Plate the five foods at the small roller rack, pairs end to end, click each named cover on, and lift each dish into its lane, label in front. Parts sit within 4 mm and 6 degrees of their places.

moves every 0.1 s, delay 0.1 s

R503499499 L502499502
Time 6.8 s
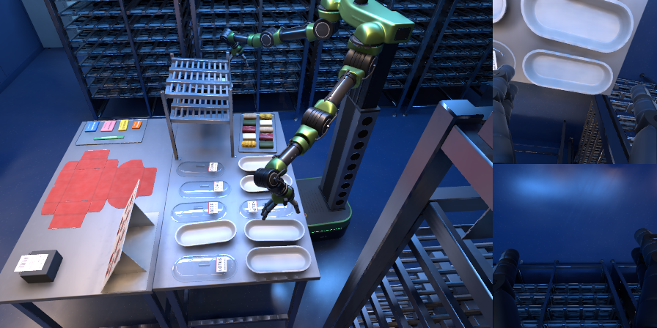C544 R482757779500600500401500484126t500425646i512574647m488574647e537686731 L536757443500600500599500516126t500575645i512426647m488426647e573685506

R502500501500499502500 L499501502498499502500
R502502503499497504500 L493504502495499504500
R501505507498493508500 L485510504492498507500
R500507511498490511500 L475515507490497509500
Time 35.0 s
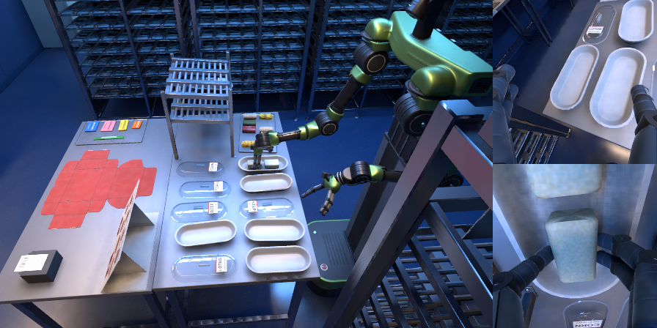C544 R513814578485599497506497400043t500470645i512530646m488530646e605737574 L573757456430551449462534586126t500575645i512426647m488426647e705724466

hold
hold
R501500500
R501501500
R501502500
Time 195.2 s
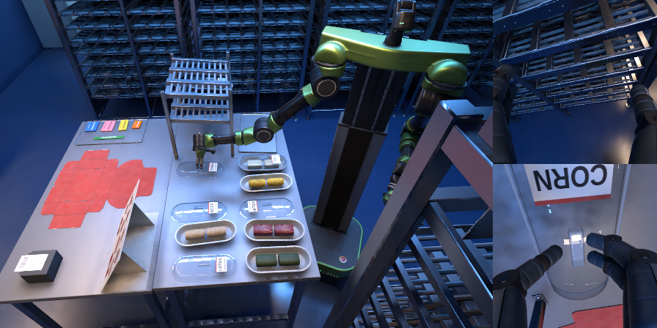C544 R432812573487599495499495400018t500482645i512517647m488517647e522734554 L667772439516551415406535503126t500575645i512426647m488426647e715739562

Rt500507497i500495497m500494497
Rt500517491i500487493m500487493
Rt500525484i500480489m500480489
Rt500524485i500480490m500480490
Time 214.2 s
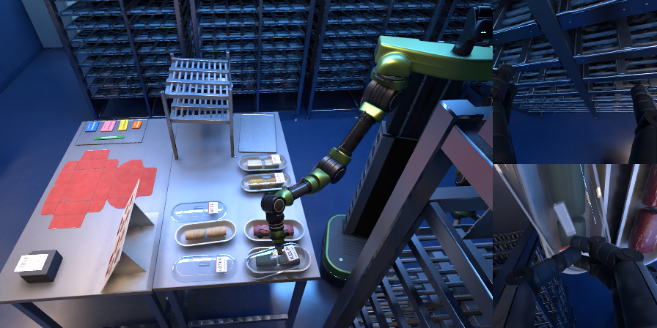C544 R536791422515599506494495600000t500493643i512507645m488506645e595738489 L737772424527551418407535491126t500575645i512426647m488426647e769739552

Rt500492503i500506502m500506502
R500499500500499501500t500486502i500514501m500514501
R499499500499498503500t500484501i500516501m500516501
R498499499499496504500i500513500m500513500
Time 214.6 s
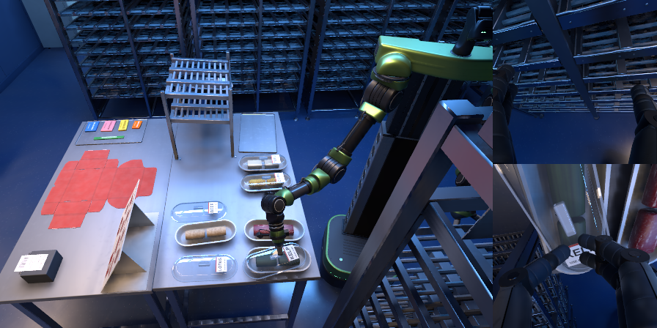C544 R536791422514599506493495600020t500481645i512518646m488518646e595738489 L737772424527551418407535491126t500575645i512426647m488426647e769739552

R498499498499495506500
R498499498499494506500
R497499498499493507500
R497500498499493507500
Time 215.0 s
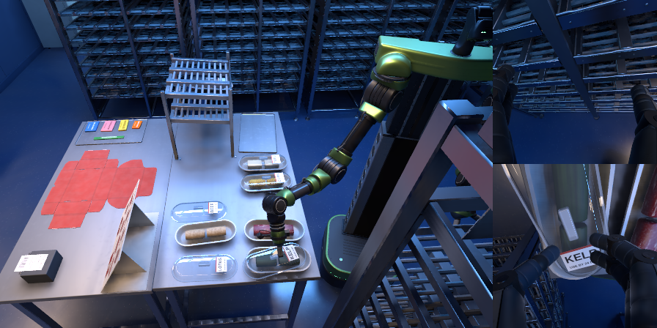C544 R535791421508600505487496599034t500474646i512525646m488525647e596738489 L737772424527551418407535491126t500575645i512426647m488426647e769739552

R497500498498493507500
R497500499498494507500
R497500499498494507500
R497499498499494507500
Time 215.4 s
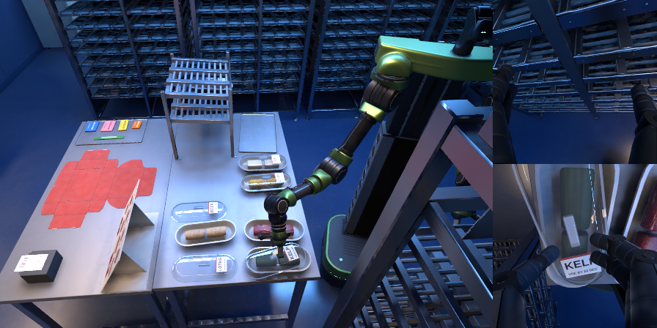C544 R533791420499600504480496598034t500474646i512525646m488525647e597739489 L737772424527551418407535491126t500575645i512426647m488426647e769739552

R496499498499494507500
R496499498499494507500
R496500498498493507500
R497500498498494506500
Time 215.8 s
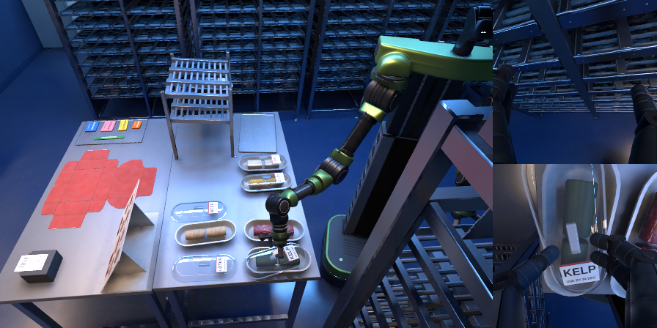C544 R531791419491600502473496596034t500474646i512525646m488525647e598740490 L737772424527551418407535491126t500575645i512426647m488426647e769739552

R498500499499495506500
R499499500499496504500
R500499500
hold
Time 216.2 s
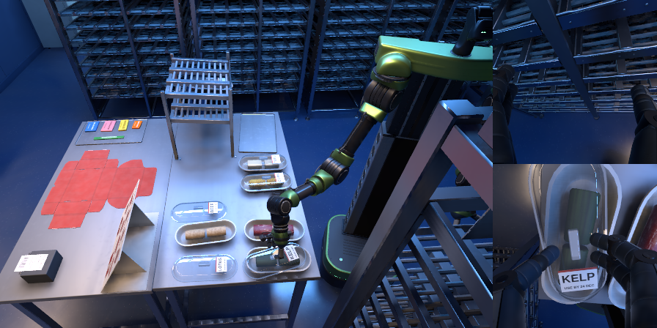C544 R530791418486599500469496595034t500474646i512525646m488525647e599741490 L737772424527551418407535491126t500575645i512426647m488426647e769739552

hold
R504505502
R507511503
R508520503
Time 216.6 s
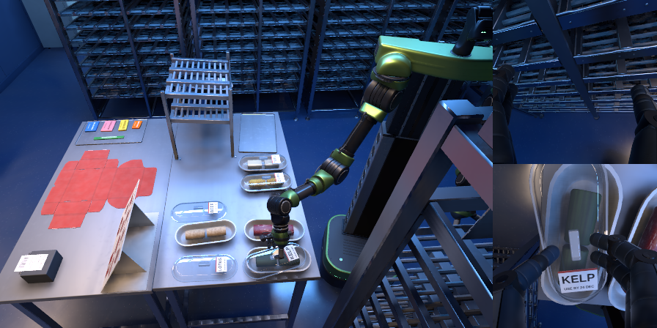C544 R531794419486599500469496595034t500474646i512525646m488525647e600741490 L737772424527551418407535491126t500575645i512426647m488426647e769739552

R506525502
R504526502
R503521501
R502513501
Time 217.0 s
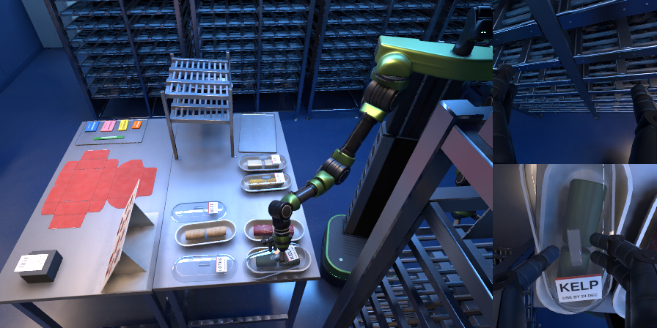C544 R532801419486599500469496595034t500474646i512525646m488525647e601742491 L737772424527551418407535491126t500575645i512426647m488426647e769739552

hold
hold
Rt500505500i500496500m500496500
R501499501t500512500i500488500m500488500
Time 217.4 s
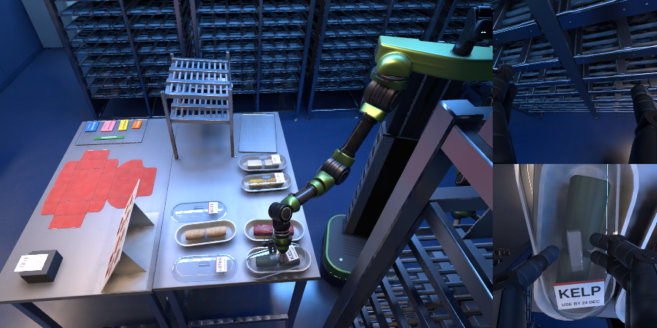C544 R532803419486599500469496595033t500474646i512525646m488525647e601742491 L737772424527551418407535491126t500575645i512426647m488426647e769739552

Rt500512500m500488500
Rt500506500i500495500m500495500
Rt500509497i500493498m500493498
Rt500518491i500487494m500487494
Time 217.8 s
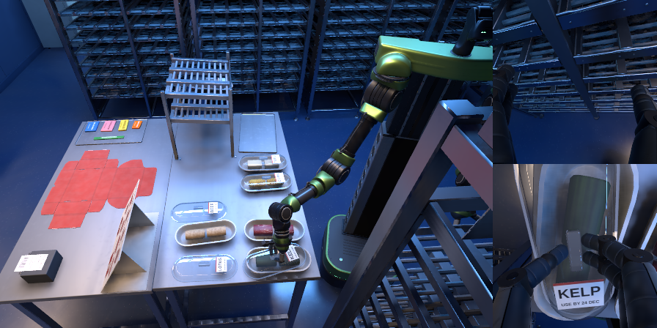C544 R532803419486599500469496595014t500485646i512515647m488515647e601742491 L737772424527551418407535491126t500575645i512426647m488426647e769739552

Rt500524486i500481491m500481491
R501497501t500524487i500481491m500480491
R501496501t500525486i500479490m500478490
R501494501t500526485i500477489m500476489
